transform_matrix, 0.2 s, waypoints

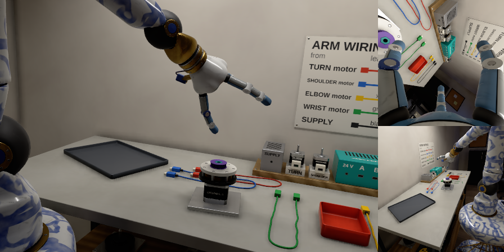R 308 -433 249, 40 -70 -59, 7 -62 78, 142, tips 0 -82 147, 71 41 147, -71 41 147. Base. Camera -427 -305 346, 98 -2 -21, -1 -100 6
matrix: 0.912 0.073 0.403 0.308 0.359 -0.619 -0.698 -0.433 0.199 0.782 -0.591 0.249; gripper: 0.142; thumb: 0.000 -0.082 0.147; index: 0.071 0.041 0.147; middle: -0.071 0.041 0.147
base: 0.000 0.000 0.000

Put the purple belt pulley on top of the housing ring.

done
